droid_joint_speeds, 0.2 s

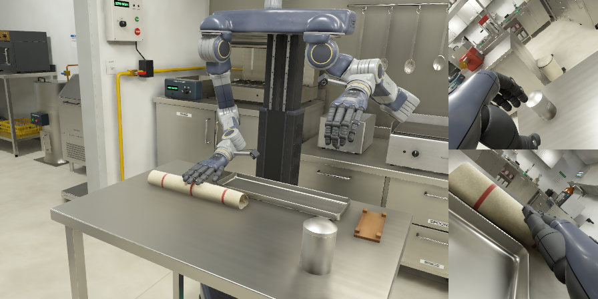R joints 12 -18 -48 94 -73 -35 69, 415 -2 -14, 48 2 -88, 88 5 48, 30, tips 56 104 75, 27 143 98, 4 154 102, -18 144 98, -39 122 87. L joints 106 60 -83 121 58 -54 10, 438 379 225, 34 0 -94, -94 0 -34, 49, tips 15 -14 124, 21 -79 125, 4 -79 126, -12 -80 122, -28 -81 109. Torso joints 650. Base. Camera 1314 612 448, -82 -51 -28, -53 85 3

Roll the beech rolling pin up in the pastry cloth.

[-0.12, -0.28, 0.12, 0.12, -0.31, 0.04, 0.17, 0.70, 0.000, 0.005, 0.001, 0.000, 0.007, -0.007, 0.000, 0.000, 0.000, 0.000, 0.000, 0.000, 0.000, 0.000, 0.000, 0.00, 0.00, 0.00, 0.00, 0.00, 0.00, 0.00, 0.49, 0.000, 0.000, 0.000, 0.000, 0.000, 0.000, 0.000, 0.000, 0.000, 0.000, 0.000, 0.000, 0.000, 0.000, 0.000, 0.000, 0.000, 0.000, 0.00]
